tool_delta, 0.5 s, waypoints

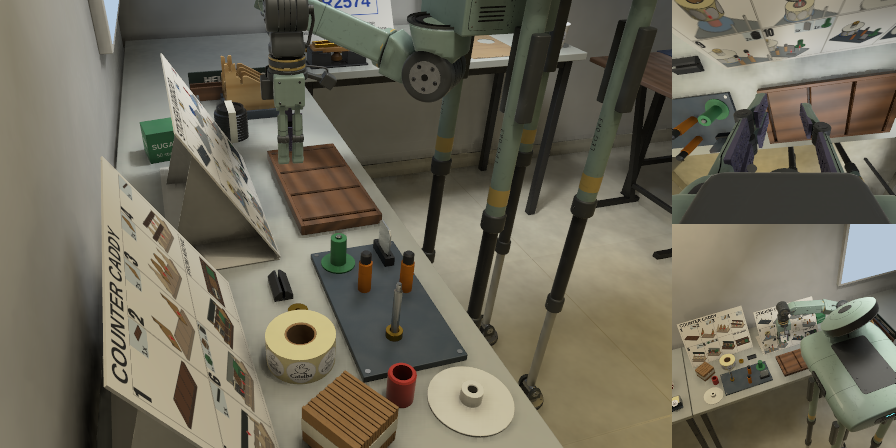R -79 453 951, 0 100 0, -16 0 99, 42. Base. Camera 612, 1 55 84, 100 -2 0

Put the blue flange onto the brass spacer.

R544694500499499522500
